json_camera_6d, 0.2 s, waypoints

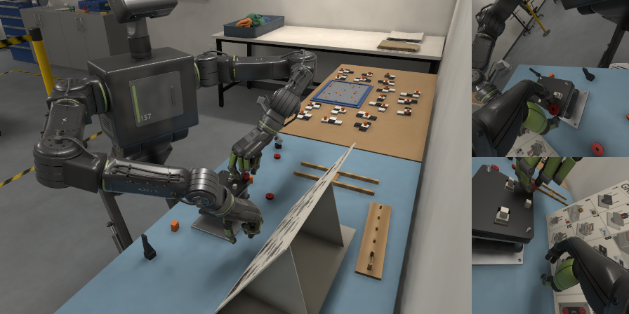R 14 197 893, 1 87 50, 85 -27 45, 31, tips 15 24 125, 24 70 125, 6 69 125, -10 40 66, -21 39 59. L 29 44 1004, 3 87 50, 92 -21 32, 29, tips 15 -25 124, 24 -69 125, 7 -69 125, -10 -40 66, -21 -39 59. Base. Camera 673, -2 -87 -50
{"right": {"position": [0.014, 0.197, 0.893], "rotation": [-0.522, -0.418, 0.743, 0.853, -0.270, 0.447], "gripper": 0.031, "thumb": [0.015, 0.024, 0.125], "index": [0.024, 0.070, 0.125], "middle": [0.006, 0.069, 0.125], "ring": [-0.010, 0.040, 0.066], "little": [-0.021, 0.039, 0.059]}, "left": {"position": [0.029, 0.044, 1.004], "rotation": [-0.380, -0.452, 0.807, 0.925, -0.210, 0.318], "gripper": 0.029, "thumb": [0.015, -0.025, 0.124], "index": [0.024, -0.069, 0.125], "middle": [0.007, -0.069, 0.125], "ring": [-0.010, -0.040, 0.066], "little": [-0.021, -0.039, 0.059]}, "base": [0.000, 0.000, 0.000]}

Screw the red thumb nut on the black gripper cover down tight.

{"right": {"position": [0.014, 0.197, 0.893], "rotation": [-0.522, -0.418, 0.743, 0.853, -0.270, 0.447], "gripper": 0.031, "thumb": [0.015, 0.024, 0.125], "index": [0.024, 0.070, 0.125], "middle": [0.006, 0.069, 0.125], "ring": [-0.010, 0.040, 0.066], "little": [-0.021, 0.039, 0.059]}, "left": {"position": [0.028, 0.041, 1.004], "rotation": [-0.696, -0.339, 0.633, 0.717, -0.353, 0.601], "gripper": 0.029, "thumb": [0.015, -0.024, 0.124], "index": [0.024, -0.069, 0.126], "middle": [0.007, -0.069, 0.125], "ring": [-0.010, -0.040, 0.066], "little": [-0.021, -0.040, 0.059]}, "base": [0.000, 0.000, 0.000]}
